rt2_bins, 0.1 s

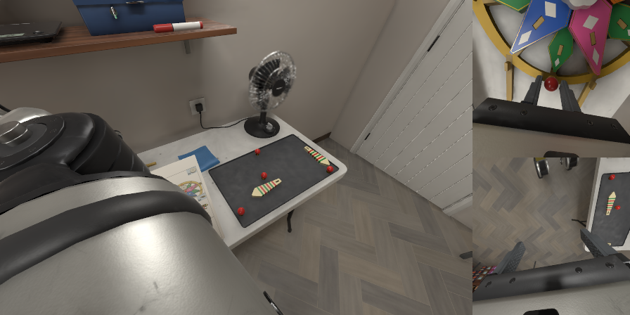R 385 -120 1201, 0 0 -100, 0 100 0, 110. L 63 648 774, 0 0 -100, 23 97 0, 35. Base. Head 49 46. Camera 93 61 1333, 46 52 -72, 75 -66 0

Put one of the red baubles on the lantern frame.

0 128 128 128 128 128 128 0 128 128 128 128 128 128 163 128 128 128 128 128
